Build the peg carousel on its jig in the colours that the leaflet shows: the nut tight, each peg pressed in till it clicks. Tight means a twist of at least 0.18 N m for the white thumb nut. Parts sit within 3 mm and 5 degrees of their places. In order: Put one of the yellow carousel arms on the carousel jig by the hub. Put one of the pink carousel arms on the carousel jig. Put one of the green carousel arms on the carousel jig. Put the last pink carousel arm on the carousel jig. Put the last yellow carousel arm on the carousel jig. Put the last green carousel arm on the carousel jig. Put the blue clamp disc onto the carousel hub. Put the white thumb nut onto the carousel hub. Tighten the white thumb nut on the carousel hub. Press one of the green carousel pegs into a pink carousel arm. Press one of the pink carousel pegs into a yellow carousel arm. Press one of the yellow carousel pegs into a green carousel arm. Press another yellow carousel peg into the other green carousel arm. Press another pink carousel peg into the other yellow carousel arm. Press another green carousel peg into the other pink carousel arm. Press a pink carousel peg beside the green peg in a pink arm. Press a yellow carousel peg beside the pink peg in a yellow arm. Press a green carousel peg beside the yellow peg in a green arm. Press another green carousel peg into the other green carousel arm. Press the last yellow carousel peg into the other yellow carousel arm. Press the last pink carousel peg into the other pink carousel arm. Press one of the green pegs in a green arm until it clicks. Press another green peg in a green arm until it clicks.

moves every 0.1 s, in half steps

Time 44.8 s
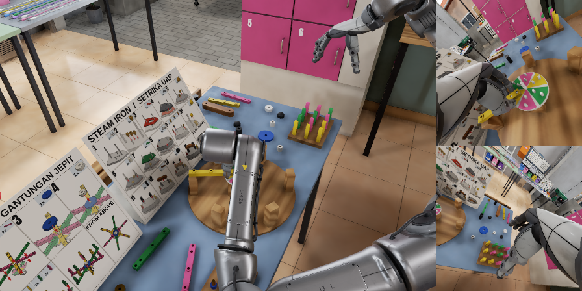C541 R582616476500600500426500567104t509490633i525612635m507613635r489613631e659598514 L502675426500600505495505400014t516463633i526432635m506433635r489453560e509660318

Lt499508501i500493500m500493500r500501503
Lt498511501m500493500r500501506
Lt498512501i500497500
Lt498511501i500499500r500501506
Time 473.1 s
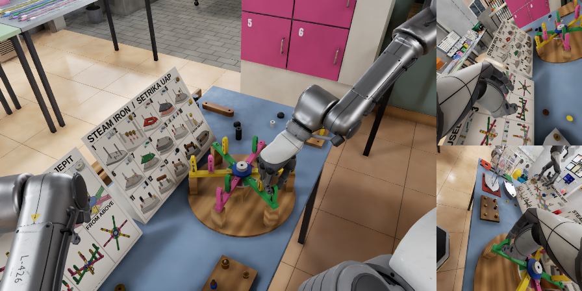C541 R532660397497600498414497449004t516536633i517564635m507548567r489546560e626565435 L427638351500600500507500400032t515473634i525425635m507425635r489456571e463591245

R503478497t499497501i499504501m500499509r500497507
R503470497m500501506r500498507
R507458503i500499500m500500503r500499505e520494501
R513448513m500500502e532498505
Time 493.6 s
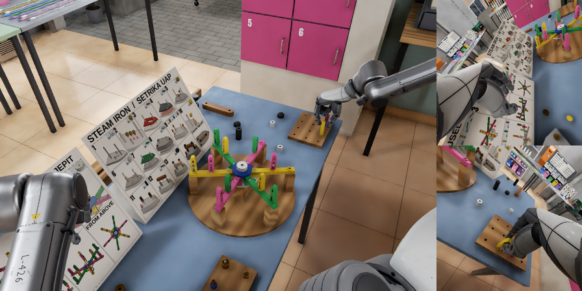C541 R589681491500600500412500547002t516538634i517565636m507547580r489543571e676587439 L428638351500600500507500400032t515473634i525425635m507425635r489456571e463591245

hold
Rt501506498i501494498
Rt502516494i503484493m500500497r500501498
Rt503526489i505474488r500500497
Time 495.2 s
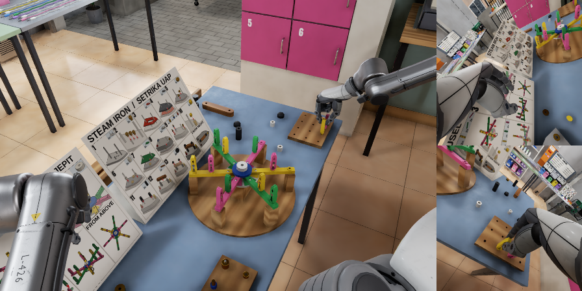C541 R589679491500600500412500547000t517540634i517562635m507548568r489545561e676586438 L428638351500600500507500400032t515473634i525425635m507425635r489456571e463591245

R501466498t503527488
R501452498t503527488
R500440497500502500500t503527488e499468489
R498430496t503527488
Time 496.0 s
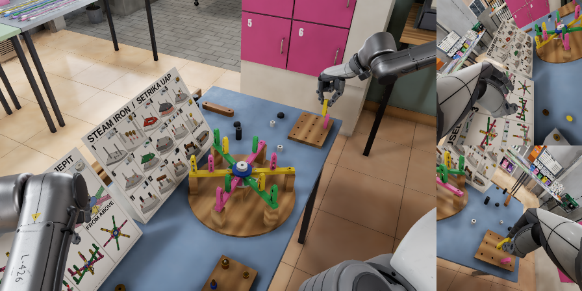C541 R584655484500600500420500560000t517540634i517562635m507549568r489547560e679574432 L428638351500600500507500400032t515473634i525425635m507425635r489456571e463591245

R465488441502532501500t503527488i505472487
R467496445502532501500t503527488
R467498448502534501500t503527488
R469500449500534503500t503527488
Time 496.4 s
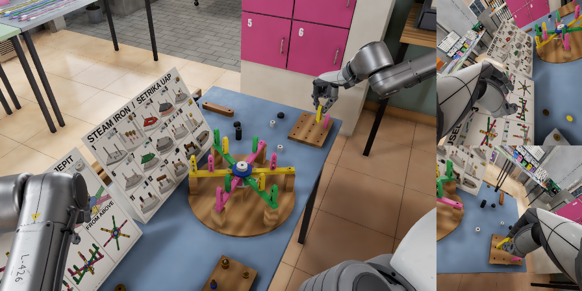C541 R576653472500600502438498578000t517540634i518562636m507549568r489547560e676574434 L428638351500600500507500400032t515473634i525425635m507425635r489456571e463591245

R470500448500532503500t503527488e453490514
R473500447502532501500t503527488
R472498446501534498500t503527488
R469498446500534500500t503527488
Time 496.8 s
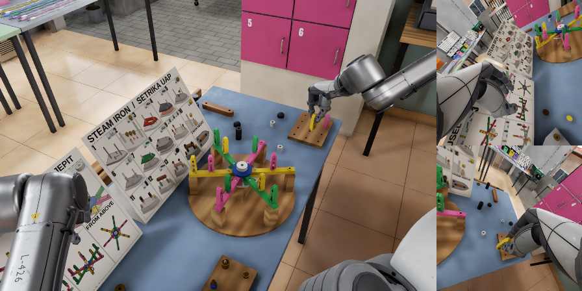C541 R570653461499600503459497591000t517540634i518562636m507549568r489547560e665571437 L428638351500600500507500400032t515473634i525425635m507425635r489456571e463590245

R467498445500534500500t503527488
R466500444501534498500t503527488e409476501
R462498436501532498500t503527488e399474495
R460496429501532498500t503527488e394474491
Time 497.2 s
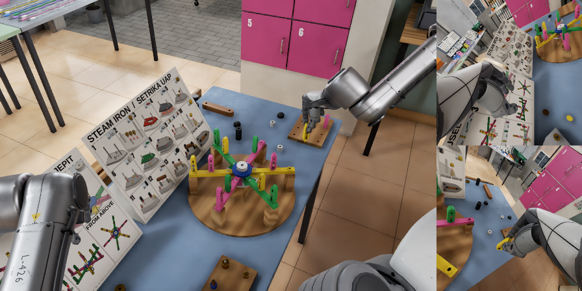C541 R561653448500600504484496599000t517540634i518562636m507549568r489547560e646567437 L428638351500600500507500400032t515473634i525425635m507425635r489456571e463591245

R458498428501528498500t503527488e396478485
R460500432501518498500t503527488e406484483
R464502440500510500500t503527488e423490484
R470504448t503527488e437494485
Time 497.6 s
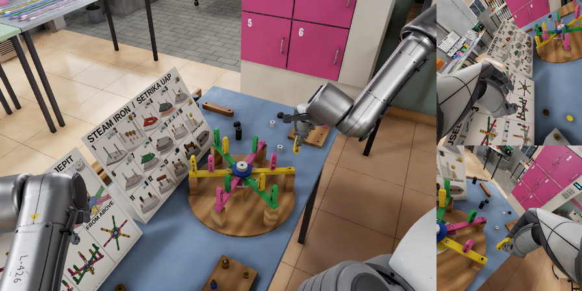C541 R552653434500600506499494600000t517540634i518562636m507549568r489547560e627563434 L427638351500600500507500400032t515473634i525425635m507425635r489456571e463590245

R477510458t503527488
R485514470t503527488
R493516484498500499500t503527488
R498514493t503527488
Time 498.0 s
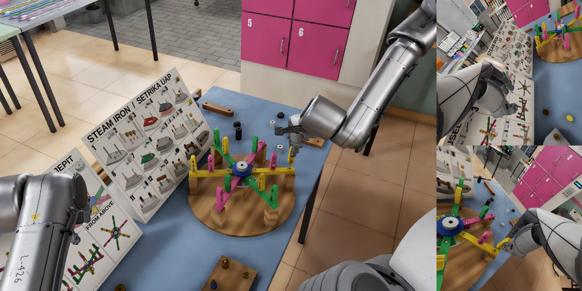C541 R548656427501600505500495600000t517540634i518562636m507549568r489547560e618564432 L427638351500600500507500400032t515473634i525425635m507425635r489456571e463591245

R503508497t503527488
Rt503527488
Rt503527488
Rt503527488
Rt503527488
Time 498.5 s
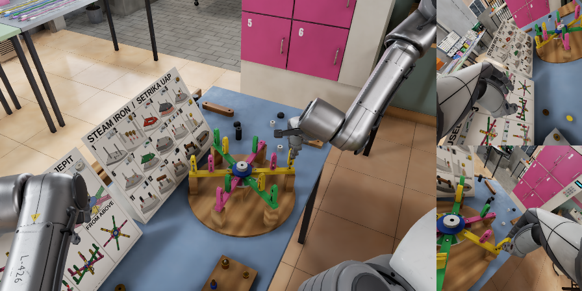C541 R548657427501600505500495600000t517540634i518562636m507549568r489547560e618565432 L428638351500600500507500400032t515473634i525425635m507425635r489456571e463591245

R503500500t503527488
R504504501t503527488
R504506501t503527488
R503506500t503527488
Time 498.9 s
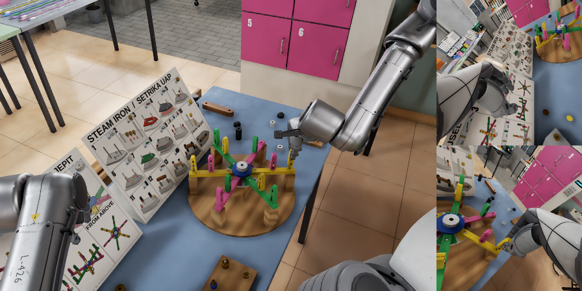C541 R548658427501600505500495600000t517540634i518562636m507549568r489547560e618565433 L428638351500600500507500400032t515473634i525425635m507425635r489456571e463591245

R501504498t503527488
R501502498t503527488
R503504500t503527488
R503506500t503527488
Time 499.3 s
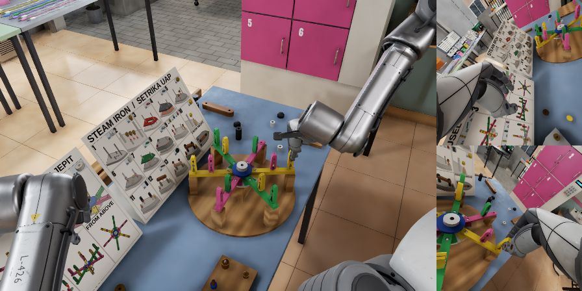C541 R548659427501600505500495600000t517541634i518562636m507549568r489547560e617566433 L428638351500600500507500400032t515473634i525425635m507425635r489456571e463590245

R503504500t503527488
Rt503527488
Rt503527488
Rt503527488
Rt503527488
R506504499t503527488
R506506499t503527488
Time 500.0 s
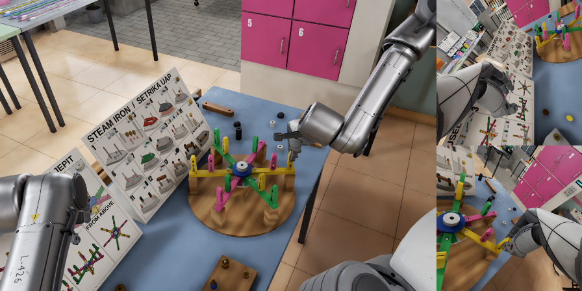C541 R548660427501600505499495600000t517541634i518562636m507549568r489547560e617566433 L428638351500600500507500400032t515473634i525425635m507425635r489456571e463590245

R506506499t503527488
R506508499t503527489
R504510501t503527489
R503512500t503527489
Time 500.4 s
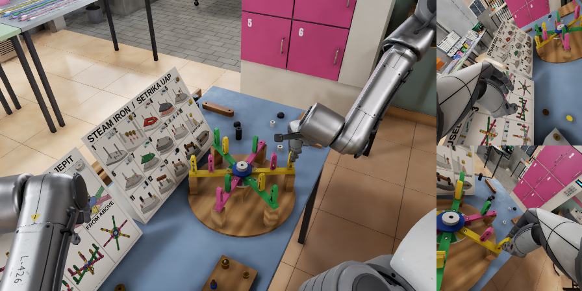C541 R548661427501600505500495600000t517541634i518562636m507549568r489547560e617567434 L428638351500600500507500400032t515473634i525425635m507425635r489456571e463590245

R503514500t503527488
R503512500t503527488
R503512500t503527488
Rt503527489
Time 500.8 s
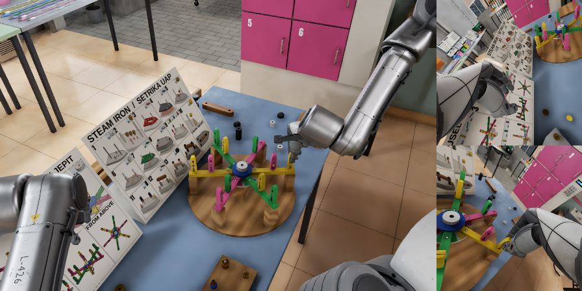C541 R548661427501600505500495600000t517541634i518562636m507549568r489547560e617568434 L428638351500600500507500400032t515473634i525425635m507425635r489456571e463590246

R504508501t503526489
R504502501t503526489
R504496501t503527488
R503492500t503527488
R504492498t503527488
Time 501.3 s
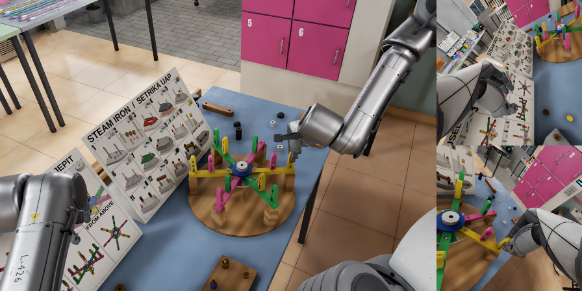C541 R548661427501600505500495600000t517541634i518562636m507549568r489547560e617567434 L427638351500600500507500400032t515473634i525425635m507425635r489456571e463591246

R504492498t503527489
Rt503527489
Rt503527488
Rt503527488
R503500500t501514495i502485495
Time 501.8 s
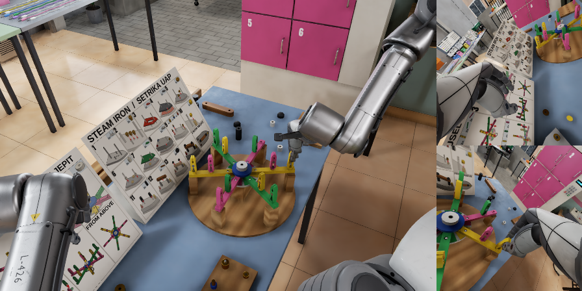C541 R548660427501600505500495600000t517540634i518562636m507549568r489547560e618567434 L427638351500600500507500400032t515473634i525425635m507425635r489456571e463591245

R503502500t500499500i500499500
R503502500i500501500
hold
Rt500500499
Ri500501500
R504492498t499495499i499504499m500500501
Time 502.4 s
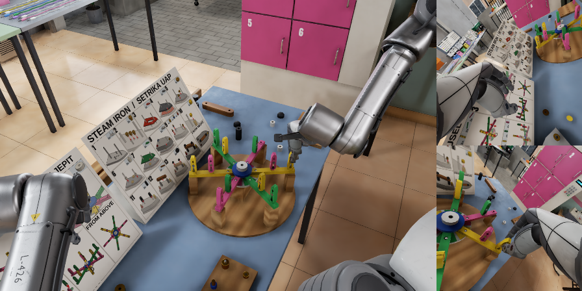C541 R548661427501600505500495600003t516538634i518564636m507549568r489547560e617567434 L428638351500600500507500400032t515473634i525425635m507425635r489456571e463591245

R504486498t499493500i499507499m500500502r500498505
R501480498t499494501i499505500m500499508r500497507
R500474500t499498500i499502500m500499505r500497507e503482490
R503466505m500499508r500499506e512476489
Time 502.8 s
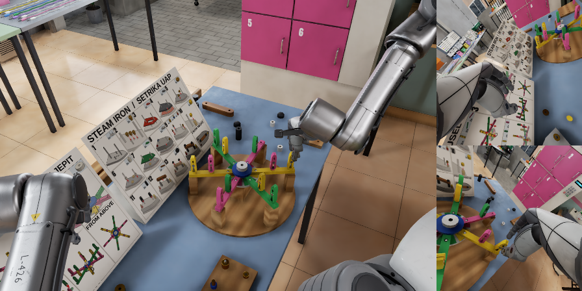C541 R548657427501600505500495600011t515531634i517571636m507547574r489544567e619565433 L428638351500600500507500400032t515473634i525425635m507425635r489456571e463591245

R511458514t500501500m500500506r500500504
R522460530500496500500i500499500
R532478546500492500500
R542492560500484500500r500500501
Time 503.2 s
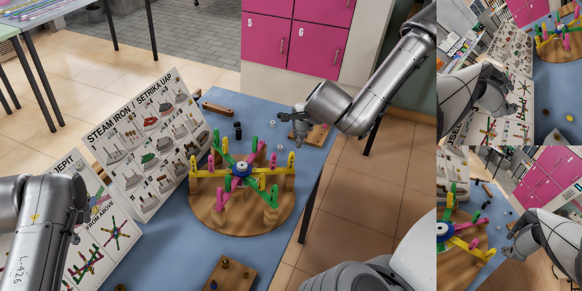C541 R552650434501600505497495600010t516532634i516570635m507547579r489544571e629561433 L428638351500600500507500400032t515473634i525425635m507425635r489456571e463591245

R547498566499474502500
R549500570499470502500e601524515
R547502569499468502500e598524509
R544502564499468502500
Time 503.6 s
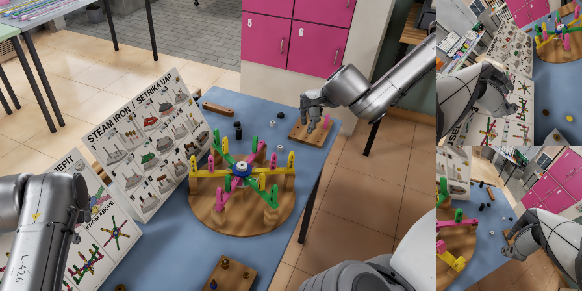C541 R562650449500600504475496597010t516532634i516570635m507547579r489544571e650566436 L428638351500600500507500400032t515473634i525425635m507425635r489456571e463591245

R542504562500468500500
R539504560500466500500
R537504556499466502500
R536502555499468502500
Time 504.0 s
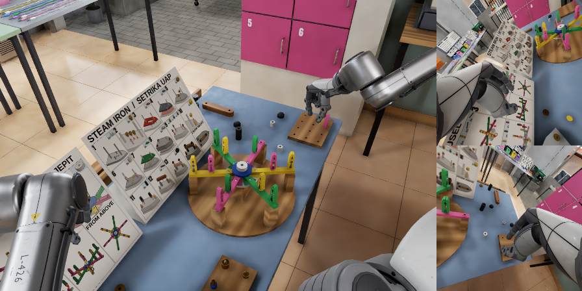C541 R569651461500600503454497589010t516532634i516570635m507547579r489544571e668572436 L428638351500600500507500400032t515473634i525425635m507425635r489456571e463590245

R536502555499468502500e546510488
R534500556499468502500
R539500557498468499500
R543500561498466499500
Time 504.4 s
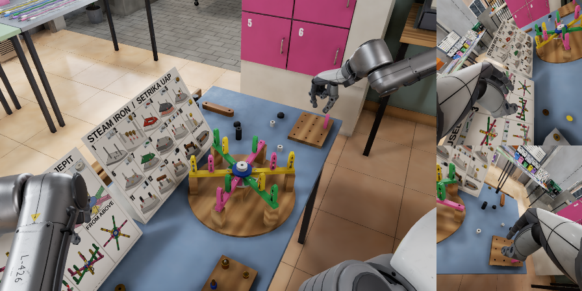C541 R577652475500600501431499573010t516532634i516570635m507547579r489544571e677573433 L428638351500600500507500400032t515473634i525425635m507425635r489456571e463590245

R545500565500466500500
R547500569500468500500
R551502574500472500500
R549516570500476500500
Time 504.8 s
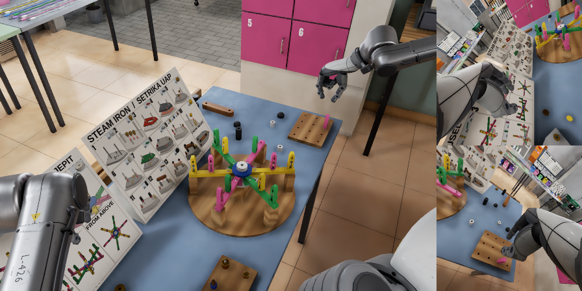C541 R587652491500600500416500554010t516532634i516570635m507547579r489544571e680574432 L428638351500600500507500400032t515473634i525425635m507425635r489456571e463590245

R543538561500484500500
R532556544
R516568521501498498500e482528519
R506566505e482520516
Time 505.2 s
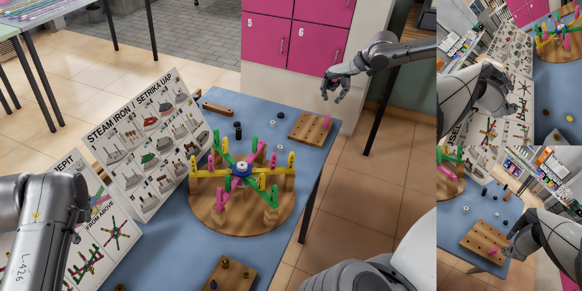C541 R594664501500600500412500548010t516532634i516570635m507547579r489544571e678581436 L428638351500600500507500400032t515473634i525425635m507425635r489456571e463591245

R504552498e486518511
R503542497
R501538498
R500532500
